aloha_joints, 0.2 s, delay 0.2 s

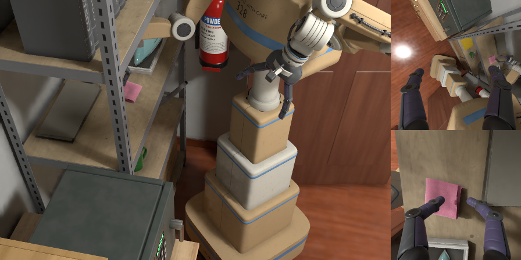R joints 29 2 20 73 36 -100 -9, 448 -377 1011, 13 20 -97, 70 -71 -5, 44, tips 0 -31 146, 0 30 147. L joints 152 62 -116 110 -84 40 -109, 350 338 1411, 22 -34 -91, 29 -87 39, 126, tips 0 75 146, 0 -74 147. Torso joints 749. Camera 1008 1009 2200, -40 -59 -70, -83 55 1
[2.656, 1.081, -2.024, 1.912, -1.469, 0.696, -1.904, 1.00, 0.000, 0.075, 0.146, 0.000, -0.074, 0.147, 0.513, 0.041, 0.350, 1.276, 0.626, -1.746, -0.149, 0.35, 0.000, -0.031, 0.146, 0.000, 0.030, 0.147, 0.749]

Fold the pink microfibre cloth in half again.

[2.656, 1.081, -2.024, 1.912, -1.469, 0.696, -1.904, 1.00, 0.000, 0.075, 0.146, 0.000, -0.074, 0.147, 0.484, 0.034, 0.314, 1.319, 0.642, -1.757, -0.133, 0.51, 0.000, -0.045, 0.146, 0.000, 0.044, 0.147, 0.749]
